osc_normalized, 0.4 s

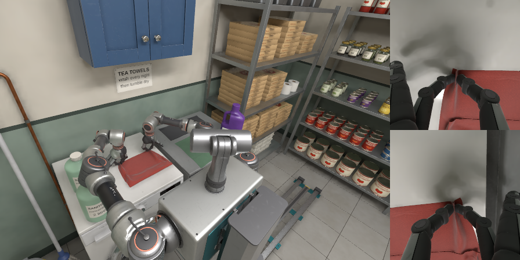R 731 -166 21, 18 -2 -98, -7 -100 1, 0, tips 0 -11 146, 23 93 137, 0 6 148, -23 96 135. L 732 48 20, 17 0 -98, -7 -100 -1, 0, tips 0 11 145, 23 -93 137, 0 -6 148, -23 -95 135. Base. Camera -199 397 932, 56 -61 -56, -69 -71 8

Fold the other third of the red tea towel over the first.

[-0.141, 0.002, 0.267, -0.018, -0.379, 0.012, 1.00, 0.000, -0.035, 0.017, 0.000, -0.021, 0.015, 0.000, 0.061, 0.037, 0.000, -0.038, 0.024, -0.124, -0.001, 0.270, -0.044, -0.372, 0.002, 1.00, 0.000, 0.036, 0.020, 0.000, 0.008, 0.005, 0.000, -0.065, 0.040, 0.000, 0.044, 0.028, 0.000, 0.000, 0.000]
